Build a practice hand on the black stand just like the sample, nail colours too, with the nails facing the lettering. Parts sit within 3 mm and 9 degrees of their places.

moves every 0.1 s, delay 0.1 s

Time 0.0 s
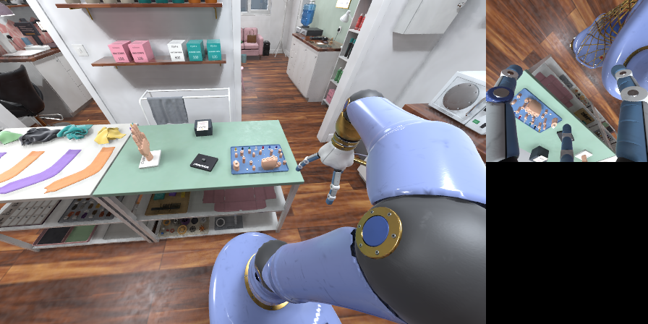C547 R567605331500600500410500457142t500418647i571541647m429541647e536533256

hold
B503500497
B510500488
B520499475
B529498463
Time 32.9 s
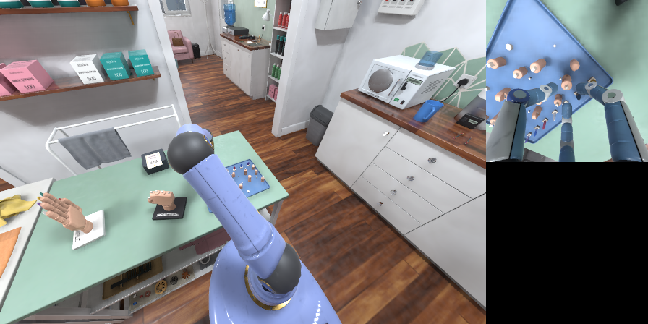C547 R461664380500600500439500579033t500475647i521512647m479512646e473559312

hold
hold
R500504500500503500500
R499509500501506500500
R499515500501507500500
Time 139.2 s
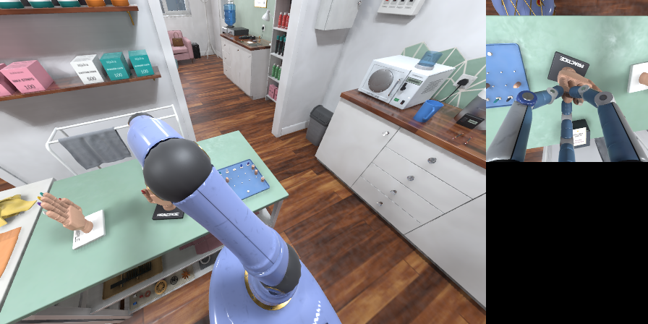C547 R422629344491599489401492511014t500485646i511507646m485508647e477546289

Rt500497500i503502501m498501500
Rt500497500i504502500m497502500
Rt500498500i504502500m498501500
Rt500498500i504502500m499501500
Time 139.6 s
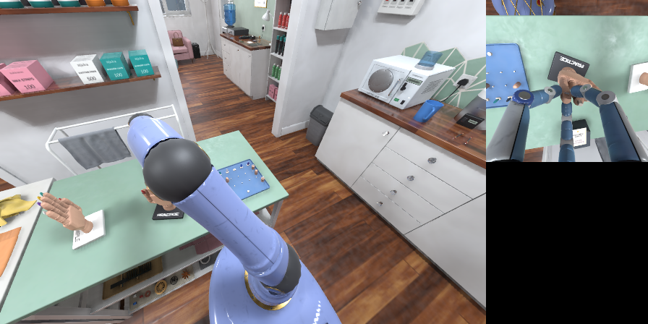C547 R422629344491599489401492511020t500482646i514508646m483509646e476546289

Rt500499501
R500497500t500499501i502501501
R500491500m499501501
R502483502t500499500
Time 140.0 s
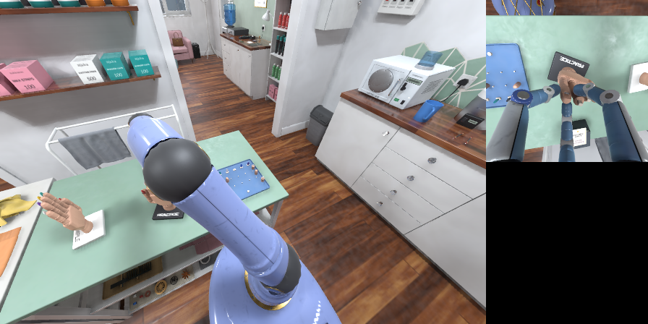C547 R422629344491599489401492511024t500480646i518510646m483510646e477546289

R505475504
R512475511500505499500t500501500i499499500m501500500
R521481521499512498500t500505499i495497498m505497498
R527490528499519497500t500502500i498499500m502499500
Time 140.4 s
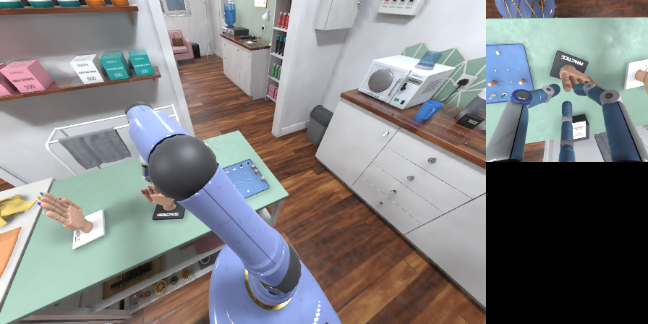C547 R424620346491599489401493514026t500479646i518510647m482511647e479544290

R527498529498527496500t500501499i497499499m502498499e498503508
R524503525498532496500t500504499i494497498m506497498e495505506
R521507522499534496500t500501500i499499500m501499500
R520510520499534496500t500503499i497498498m504498498
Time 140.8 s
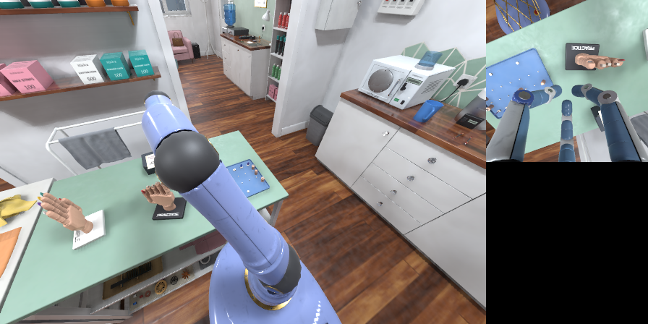C547 R436618358492599490415499553015t500484645i513508645m487508645e479546294

R519511519499534496500t500498501i503502502m497502502
R518512519499534496500
R517513518500533496500
R517513518500533496500e490509506
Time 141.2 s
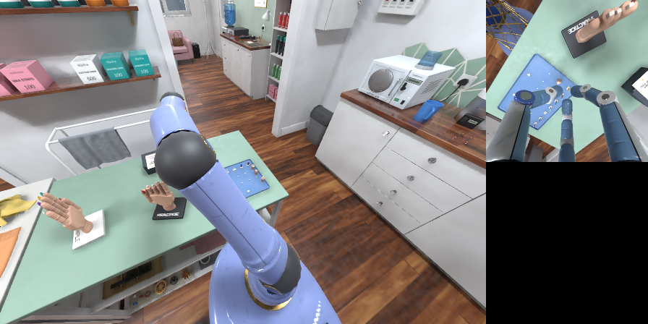C547 R442622365493599492446503584017t500483646i514508646m486509646e477547296

R517513518500534497500i501500500e489510507
R517514518500534497500e490511508
R517514518500534497500e490511509
R516515517500534497500
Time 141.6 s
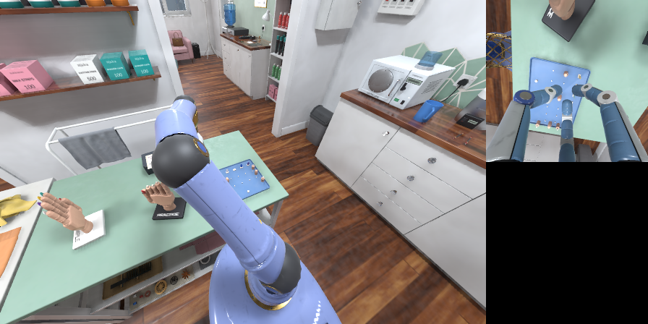C547 R450629374495600494498506600020t500482646i515509647m485509647e472553300

R515517516500534497500
R516518516500534497500
R516517517501533497500
R517516517501533498500
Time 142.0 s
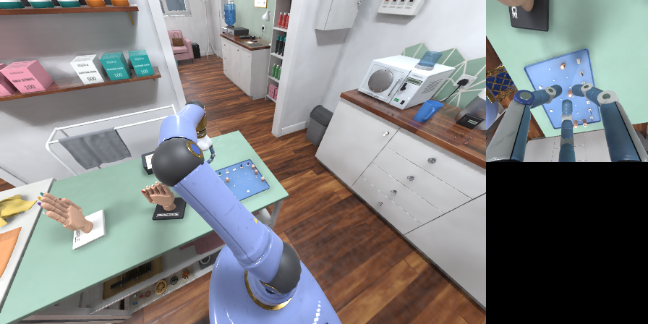C547 R456635380497600495541506591020t500482646i516509647m485509647e469557304

R517515517501534498500e492516511
R516516517501534498500e491518512
R515516517501534498500e492518513
R516517517501534499500e494518514
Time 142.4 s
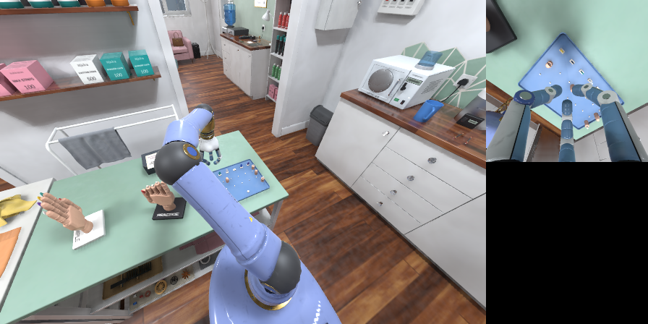C547 R464643388498600498583503556020t500482646i516509647m485509647e465565310

R516519518501534499500
R518523520501533499500
R521526523502531499500
R521529522502524499500
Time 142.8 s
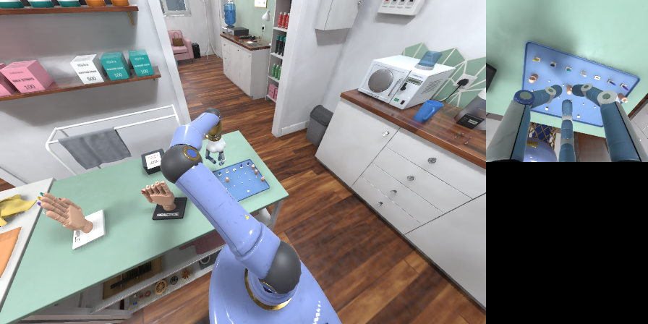C547 R471652396499600499599501511020t500482646i516509647m485509647e465574318

R517529518501514499500
R510525512501506500500
R505519505
R502511500
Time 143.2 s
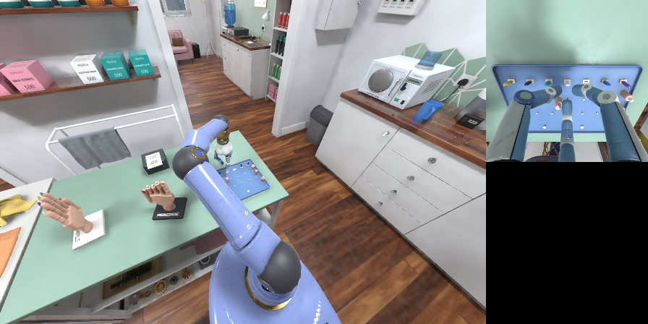C547 R477662402500600500600500493020t500482646i516509647m485509647e466580324

hold
hold
hold
R500504499
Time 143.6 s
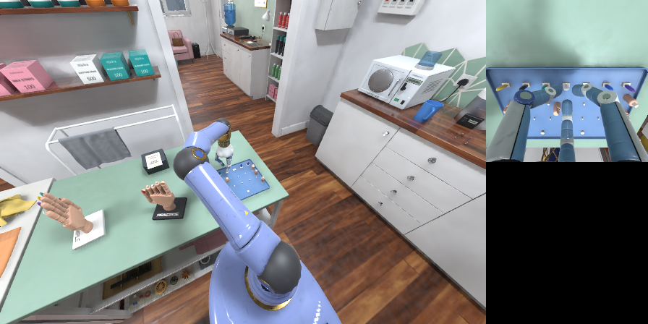C547 R477665403500600501600500493020t500482646i516509647m485509647e465581325

R500509499
R500514499e496509501
R500516499
R500514499
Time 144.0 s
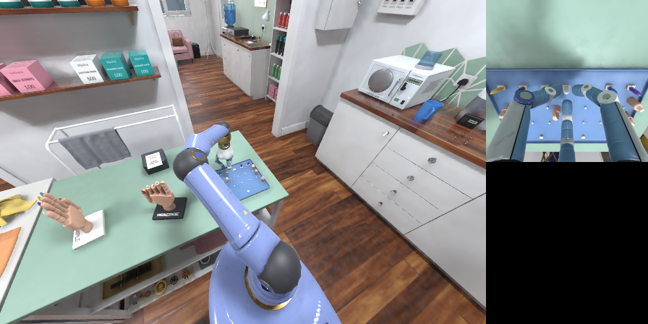C547 R477669402500600500600500493020t500482646i516509647m485509647e465582325

R500510500
hold
R500501500
hold
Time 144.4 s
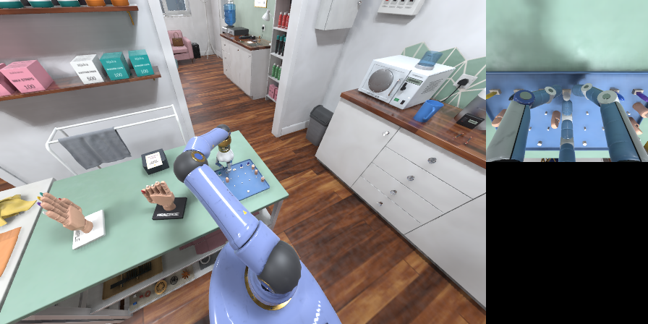C547 R477673402500600501600500493020t500482646i516509647m485509647e464585326

Rt500505500i495498500m505497500
hold
Rt500505500i495497500m505497500
Rt500505500i495497500m505497500
Rt500505500i495497500m505497500
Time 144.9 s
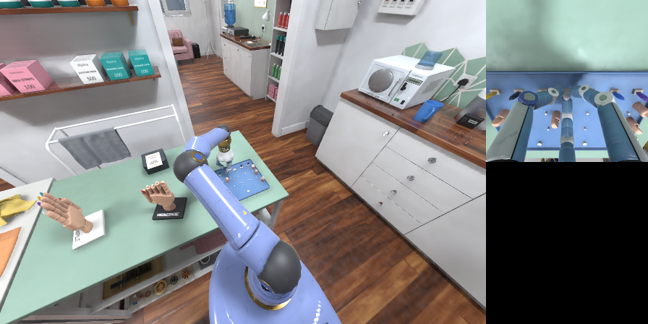C547 R477673402500600501600500493010t500487646i511507647m489507647e464585325

Rt500505500i495497499m505497499
Rt500505500i495497500m501499499
Rt500502499i496498498m506496497
Rt500502498i496497497m507496496
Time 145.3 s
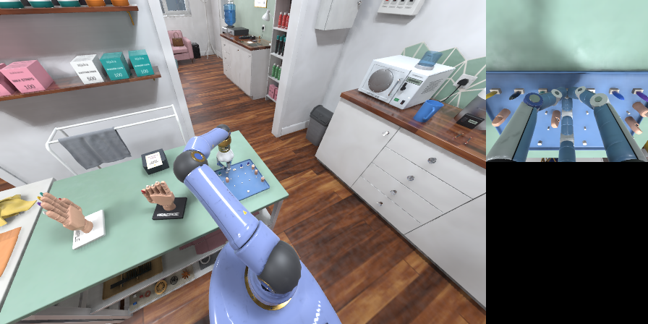C547 R477672402500600501600500493002t500492647i507504648m491506648e464585325

hold
Rt500503498i496498497
hold
R500497500
R500492500
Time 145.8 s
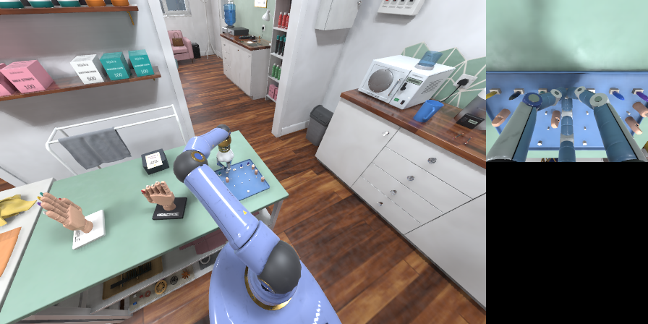C547 R477673402500600501600500493002t500491646i507504647m492505647e464585325

R500485500
R501479500
R501479499
R500483499
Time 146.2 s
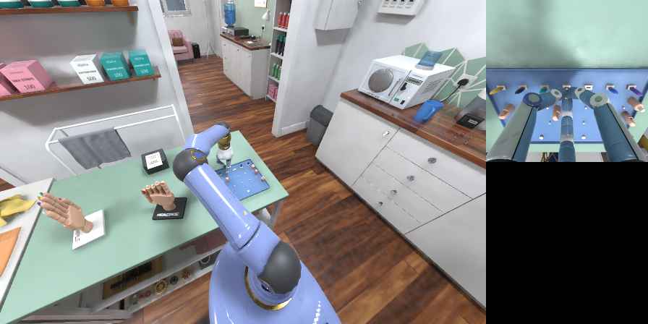C547 R477667402500600501600500493002t500491646i507504646m492505647e465582324

R499489500
R500495500
R500499500499500499500
hold
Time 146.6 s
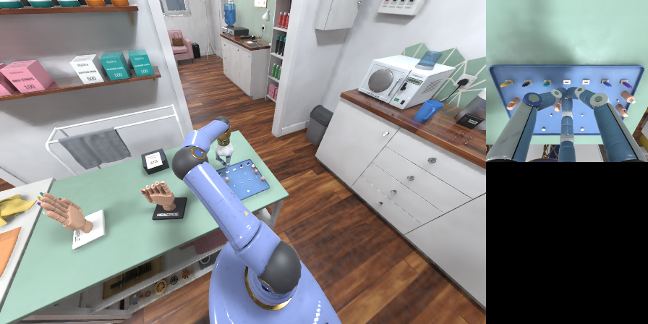C547 R477662402500600501600500493002t500491646i507504646m492505647e465579323

R500500500
Ri496499498m505496497
R499498498
R495494494
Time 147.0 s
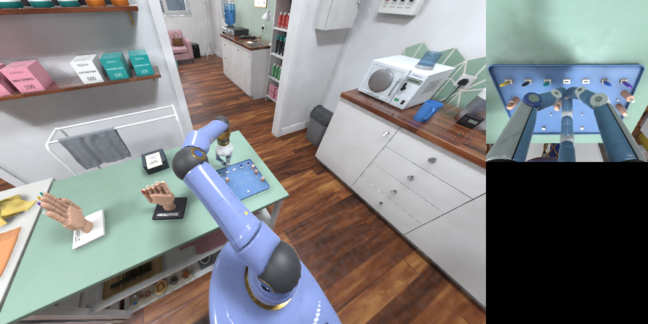C547 R477662402501600500600499493002t500491646i507504646m492505647e465580324

R488488487500497500500
R481482480500492500500e490486478
R477477474500485500500e490482472
R476474471500475500500e494477469
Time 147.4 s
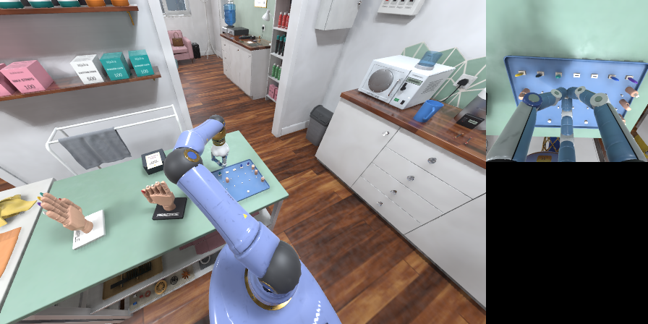C547 R471657396500600500600500500002t500491646i507504646m492505647e463576318

R476474473500467500500
R479476477499464500500
R481479479499464500500
R482480480499464500500
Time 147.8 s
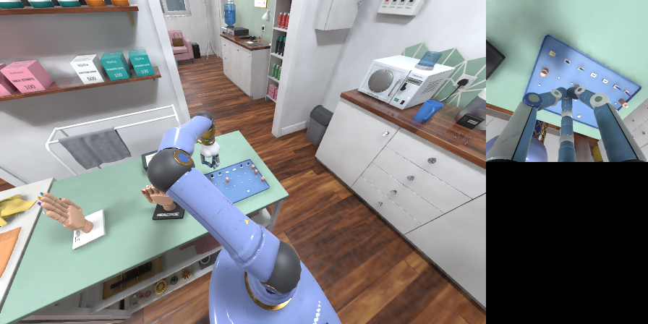C547 R461645384500600501586500551002t500491646i507504646m492505647e463564304

R482480479499464500500e506483481
R482480478499464500500
R481479478500464500500
R480478479500464500500
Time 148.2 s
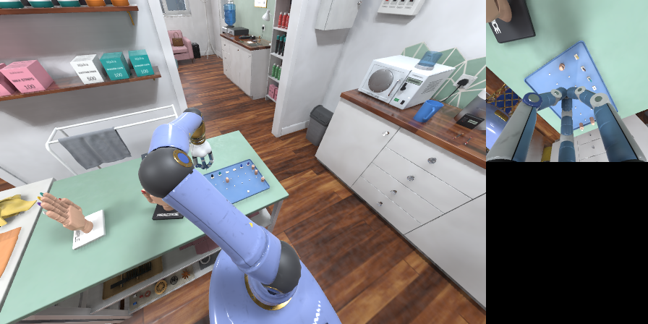C547 R454637375500600501549500587002t500491646i507504646m492505647e467556296

R479479480499464499500
R480480480499464499500i496500498
R481480479499464500500e510488487
R482480478500464500500e510489487
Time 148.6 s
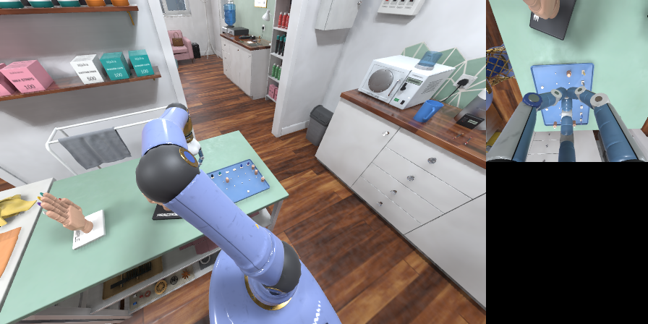C547 R445628366500600500499500600002t500491646i507504646m492505647e471550290

R481481478500464500500e510490488
R480482478499464500500
R480482478499465500500
R478483477499465500500
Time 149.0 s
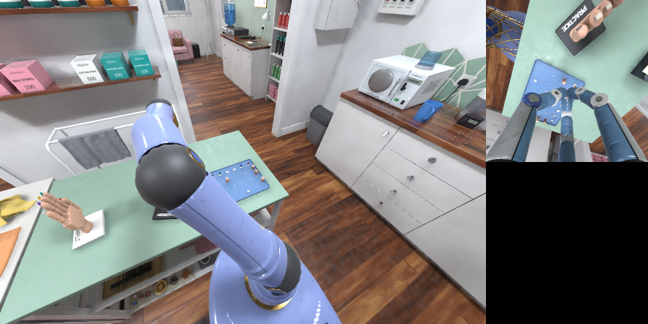C547 R438621358500600500455500589002t500492646i507504646m492505647e474547287

R475484474500466500500
R472485471500469500500
R472491470500477500500
R476500473499487500500
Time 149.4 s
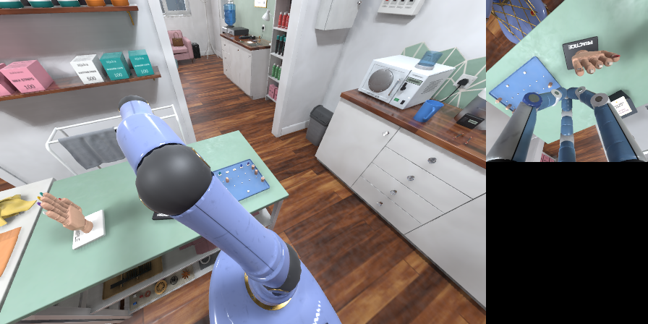C547 R428615347500600501419500559002t500492646i507504646m492505647e478544283

R484508481499494500500
R492513491e494503494
R498513497
R500510499
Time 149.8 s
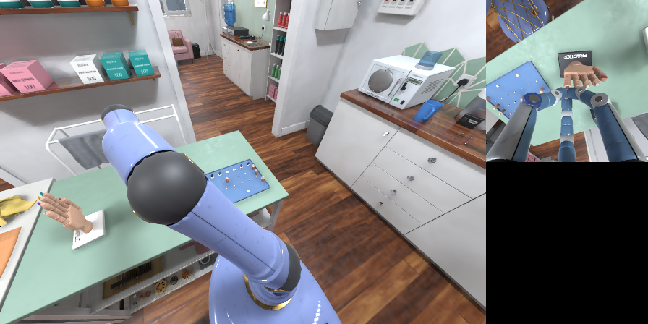C547 R422619340500600500415500552002t500492646i507504646m492505647e476544281

R500505500
hold
hold
hold
R501501503
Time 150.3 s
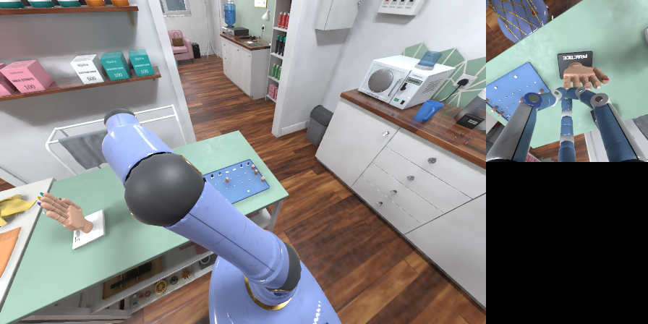C547 R422621340500600500415500552002t500492646i507504646m492505647e475545280

R500503505
R500504506
R500503504
R500502502
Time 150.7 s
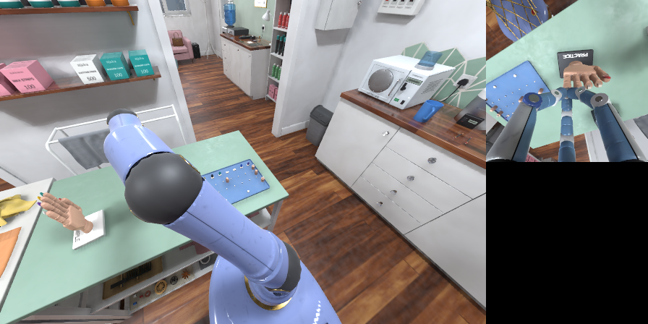C547 R422622342500600500415500552002t500492646i507504646m492505647e474546281

R500503501
R500503500
R500503500i498499499m504497498
R500501499t500501500i499500500m501499500
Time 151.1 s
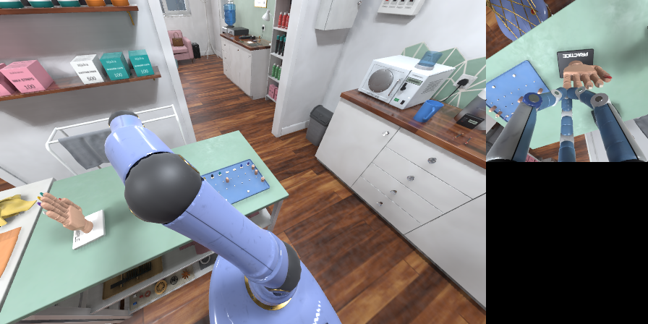C547 R422623342500600500415500552002t500492646i507504646m492505647e474546282

Rt500499500i501500500m499500500
Rt500499500i501501500m499501500
R500499500t500498500i502501500m498501500
Ri501501500
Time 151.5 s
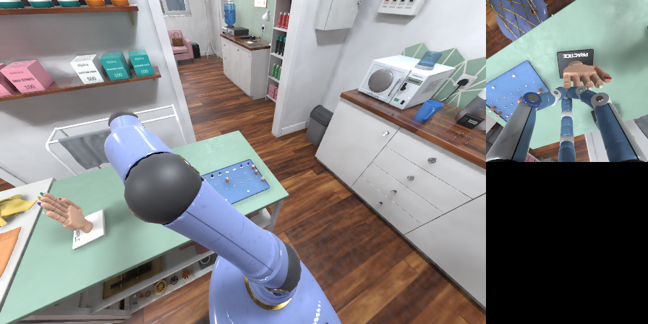C547 R422623342500600500415500552005t500490647i509505647m490505647e474546281

hold
hold
Rm500500499
hold
Ri501500500m501500499
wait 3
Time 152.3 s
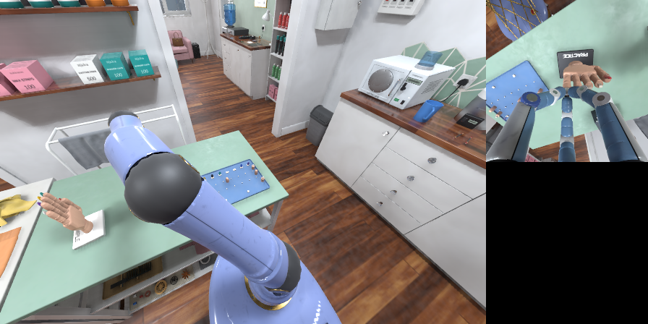C547 R422623342500600500415500552007t500489647i510505647m490506647e474546281

R500494500
R501487501
R508480506501499500500
R517478512500496500500t500497500i502502500m498501500
